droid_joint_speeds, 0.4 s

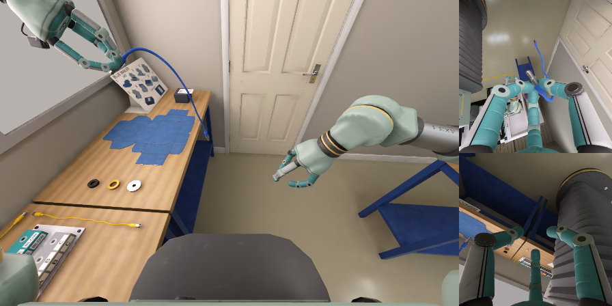R joints 92 60 -83 134 -108 85 55, 381 -169 239, 11 40 -91, -99 10 -8, 45, tips 0 -31 146, 26 15 147, -27 15 147. L joints 147 -5 129 79 19 126 -69, 512 268 514, 23 -59 -77, 92 39 -3, 7, tips 0 15 146, 6 -7 143, -5 -8 143. Torso joints 438. Base. Head 0 46. Camera 107 -1 624, 69 0 -72, 0 -100 0

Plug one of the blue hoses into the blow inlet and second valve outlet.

[0.00, 0.00, 0.00, 0.00, 0.00, 0.00, 0.00, 0.68, 0.000, 0.000, 0.000, 0.000, 0.000, 0.000, 0.000, 0.000, 0.000, 0.00, 0.00, 0.00, -0.01, 0.00, 0.00, 0.01, 0.95, 0.000, 0.000, 0.000, 0.000, 0.000, 0.000, 0.000, 0.000, 0.000, 0.000, 0.000, 0.000, 0.000, 0.00, 0.00]
